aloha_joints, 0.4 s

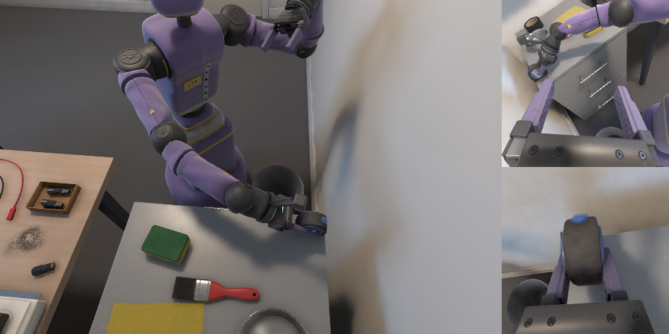R joints 96 17 -77 34 -65 39 -46, 654 -69 189, 63 58 -51, 67 -74 0, 32. L joints 73 48 2 123 -67 87 -25, 336 115 403, 30 -88 -36, -90 -14 -41, 68. Torso joints 130. Camera 749 -319 799, -41 35 -84, 64 76 0
[1.273, 0.842, 0.027, 2.151, -1.162, 1.512, -0.436, 1.00, 1.675, 0.299, -1.340, 0.586, -1.141, 0.679, -0.798, 0.47, 0.130]

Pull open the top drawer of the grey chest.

[1.076, 0.735, -0.127, 2.277, -1.430, 1.434, -0.697, 1.00, 1.728, 0.696, -1.409, 1.160, -1.212, 0.669, -0.550, 0.00, 0.130]
